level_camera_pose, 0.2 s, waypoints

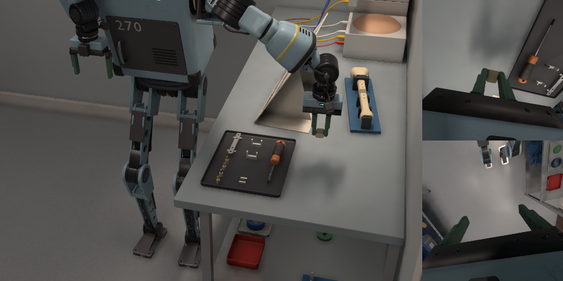R -408 857 1710, 0 100 0, 96 0 -29, 110. L 305 942 1457, 0 100 1, -97 0 22, 25. Base. Camera 1060, -1 55 83, 100 2 0
R398714677500600500596500471110 L576736614500600501403500522025 B500500500

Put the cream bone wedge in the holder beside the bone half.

L587735625500600501402500521020
